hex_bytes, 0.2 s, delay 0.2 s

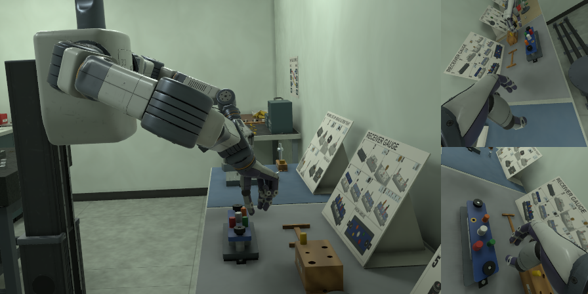R 76 351 1158, 2 100 2, 68 -3 73, 30, tips 15 24 124, 24 69 125, 6 69 125, -10 40 66, -21 39 59. L 46 312 1613, 0 100 0, -41 0 91, 68, tips 15 -5 124, 23 -88 125, 6 -88 125, -10 -40 65, -22 -39 59. Base. Camera 475, -1 16 99, 100 5 0

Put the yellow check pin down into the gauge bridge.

5B67ED80280C8177CBB008008008008008008008008008008008008008008008008008008008008008004B5800800800800800800800800800800800800800800800800800800
